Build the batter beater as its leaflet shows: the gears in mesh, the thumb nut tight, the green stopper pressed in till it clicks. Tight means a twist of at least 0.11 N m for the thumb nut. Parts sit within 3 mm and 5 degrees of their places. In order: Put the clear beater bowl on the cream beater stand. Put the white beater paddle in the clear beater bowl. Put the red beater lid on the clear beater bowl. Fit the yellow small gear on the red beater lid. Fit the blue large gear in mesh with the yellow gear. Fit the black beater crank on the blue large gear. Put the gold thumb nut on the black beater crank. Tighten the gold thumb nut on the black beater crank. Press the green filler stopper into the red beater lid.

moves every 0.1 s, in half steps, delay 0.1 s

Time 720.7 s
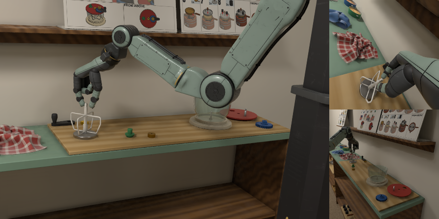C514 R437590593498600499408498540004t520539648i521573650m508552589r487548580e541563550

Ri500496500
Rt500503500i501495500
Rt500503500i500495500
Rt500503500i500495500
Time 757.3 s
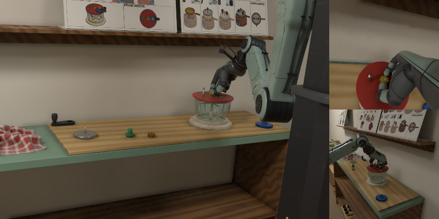C514 R550590657461592494491502600013t522533629i524577631m508554576r487551568e582572550

Rt500493500i499508500m500499506r500498506
Rt500496500m500500507r500497508
Rm500500507r500498507
Rm500499506r500500506
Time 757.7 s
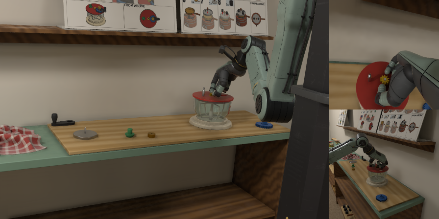C514 R550590657461592494490502600023t522527629i523584631m508553581r487549573e582572550

Rm500499505
Rm500499504
Rr500500501
hold
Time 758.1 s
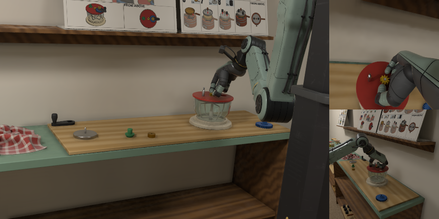C514 R550590657461592494491502600022t522527629i523585631m508552589r487549579e582572550

hold
R502480501t500501500
R506462502t500502500i500498500
R527468503499502497500t500502499i500497499
R550488505500504493500t500501500i500499500
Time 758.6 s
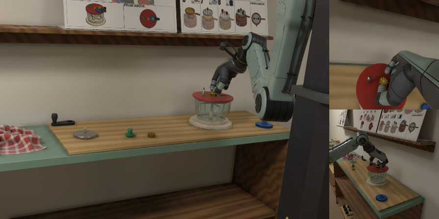C514 R552585657461592495491502600021t523528629i523584631m508552589r487549579e583572552

R577506508500506486500
R597524510501508481500i500501500
R601544510502510479500
R599556506502512475500
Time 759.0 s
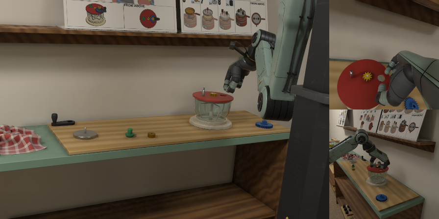C514 R570588659471596497496502600020t523529629i523584631m508552589r487549579e585572552

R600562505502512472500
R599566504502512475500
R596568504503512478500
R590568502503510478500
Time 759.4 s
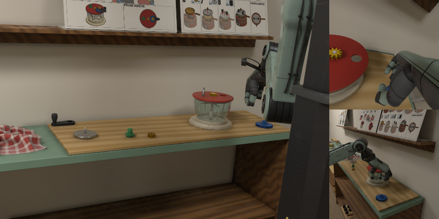C514 R592602660488599500505501600020t522529629i523584630m508552589r487549579e587573548

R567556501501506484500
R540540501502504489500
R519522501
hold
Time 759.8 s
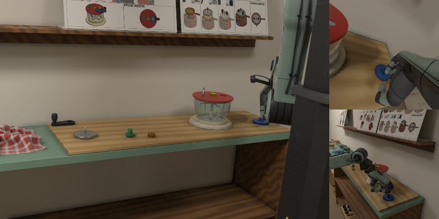C514 R605613661497600501509499600020t522529629i523584630m508552589r487549579e588573547

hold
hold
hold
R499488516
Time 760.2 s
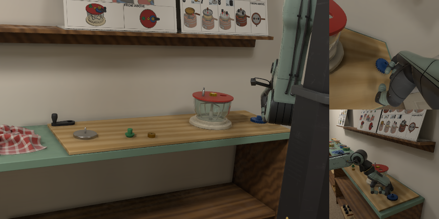C514 R606613661498600502510499600020t522529629i523584630m508552589r487549579e588573546

R498478535498500499500
R498480561
R498490575
R500502565
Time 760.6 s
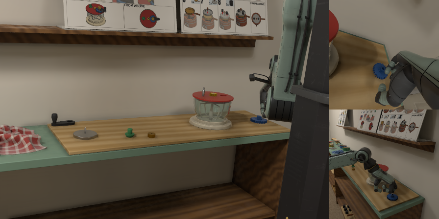C514 R605610670498600501510499600020t522529629i523584630m508552589r487549579e590570558

R502510540501500498500
R501508517
hold
hold
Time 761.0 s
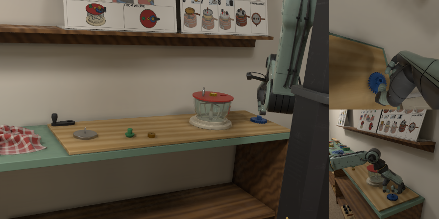C514 R606611678499600501510499600020t522529629i523584630m508552589r487549579e590568563

hold
R498514499502498501500
R497526498
R498530499
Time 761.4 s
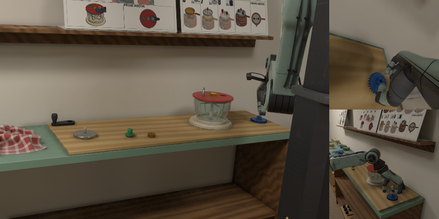C514 R605613678499600501509499600020t522529629i523584630m508552589r487549579e590569562

R499524502
R500514500
R500504500
hold
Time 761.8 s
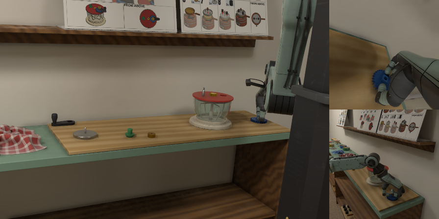C514 R605617678499600502509498600020t522529629i523584630m508552589r487549579e590569562

Rt500502500i500498500
Rt500505500i501495500
hold
Ri501495500
Rt500502500i500495501
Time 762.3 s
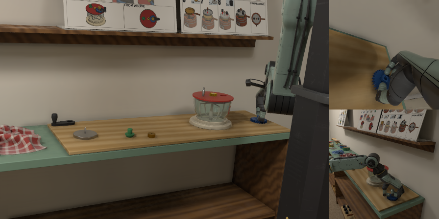C514 R605617678499600502509498600013t523533629i524579630m508552589r487549579e590569562

hold
Rt500502500i500501500
Rt500500499i500498499
Rt500502498i501496498m500500497r500500498
Rt500501499m500500496r500500496
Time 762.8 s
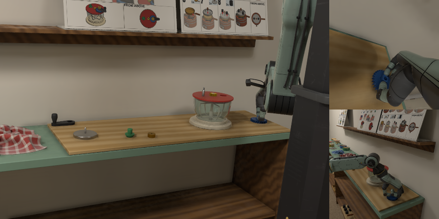C514 R605617678499600502509498600010t522534628i524575630m508552589r487549579e590569562

Rt500503499i500496499m500500496
Rt500504499i500495499m500500496r500500497
Rt500504498i501495498m500500496r500500497
Rt500505498i501494498m500500496r500500497
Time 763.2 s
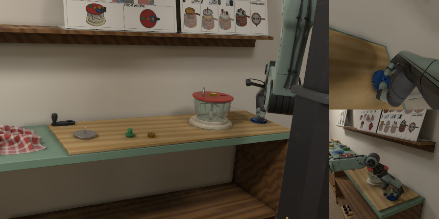C514 R605617678499600502509498600010t522535629i524575631m508552583r487549574e590569562

Rm500500496r500501497
R500498500t500506497i501493497m500500497r500501497
R494482498500498500500m500501497r500501497
R484458494500496500500
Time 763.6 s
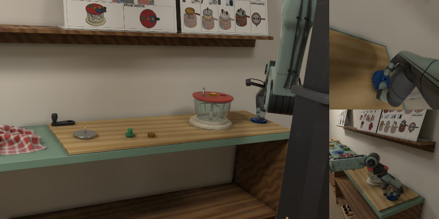C514 R605616678499600502508499600010t522535629i524575631m508553578r487550570e590569562

R463434487500492500500m500501498r500501498
R441418480500488500500
R430416475500484500500
R425420472499480502500m500500499r500501499
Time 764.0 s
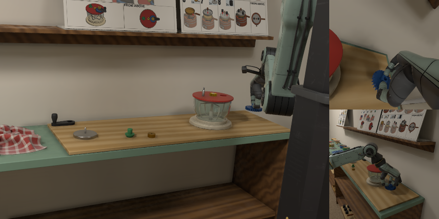C514 R593599674499600503500497600010t522535629i524575631m508554576r487551568e587570560

R420424468497478501500
R415426465497478501500
R406436464499478502500
R400448462499478502500
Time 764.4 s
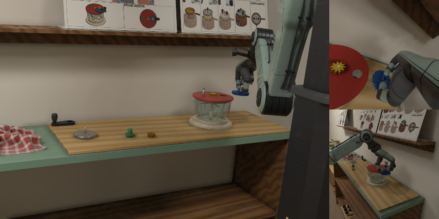C514 R575584666499600502484497599010t522535629i524575631m508554576r487552568e584570560

R395460459497478501500
R395470459498480503500
R399480461498482503500
R405488463499486502500
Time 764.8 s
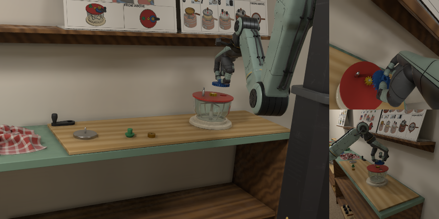C514 R552577657498600502469498595010t522535629i524575631m508554576r487552568e578570558

R426498470499490502500
R452508478499494502500
R477508487
hold
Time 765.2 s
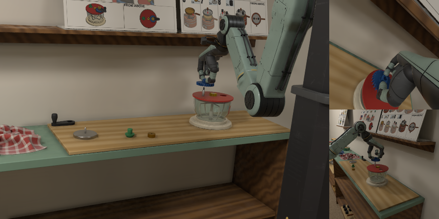C514 R541578652498600501465498594010t522535629i524575631m508554576r487552568e576571556

hold
R500500500
R498506499
R498510499501500498500
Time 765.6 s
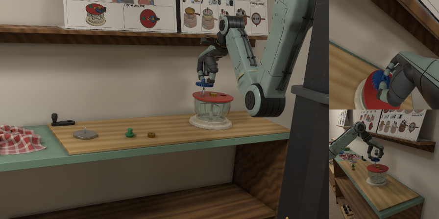C514 R541578652498600501465498594010t522535629i524575631m508554576r487552568e576571555

R499510497502500497500
R499510497502500497500
R501512498
R500512500
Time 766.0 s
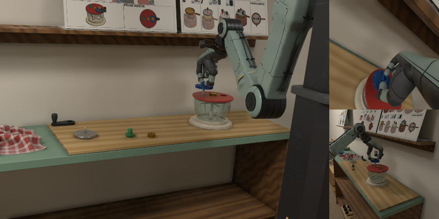C514 R541580652500600502465498594010t522535629i524575631m508554576r487552568e576571554

R500510500
R500510500
R500510500
R500510500
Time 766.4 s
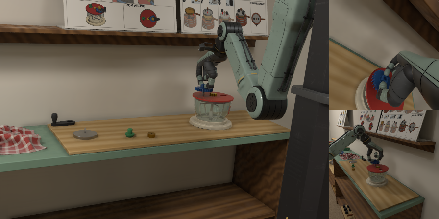C514 R541583652500600502465498594010t522535629i524575631m508554576r487552568e576572552

R499512502
R500512500
R500510500
R500510500
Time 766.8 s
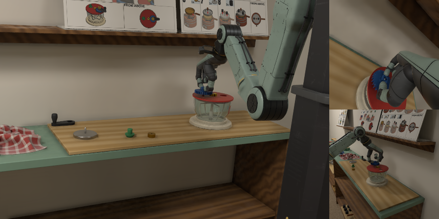C514 R541585652500600502465498594010t522535629i524575631m508554576r487552568e577572551

R500512500
R501512498
R501512498
hold
